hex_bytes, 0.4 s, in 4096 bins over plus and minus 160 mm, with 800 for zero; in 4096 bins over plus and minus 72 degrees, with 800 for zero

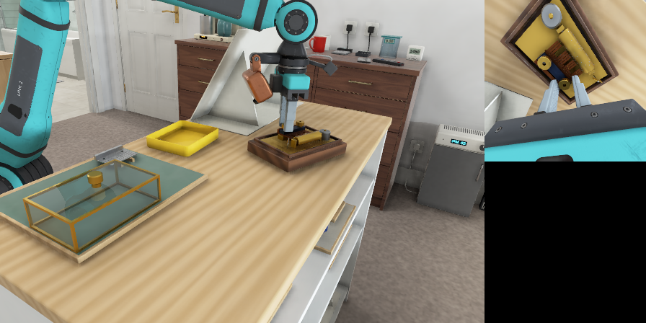R 115 261 776, 0 100 -1, 20 -1 -98, 27. Camera 334, 2 42 91, 100 -5 0

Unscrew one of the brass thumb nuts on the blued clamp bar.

8047FF7F97FF7FE804E4B
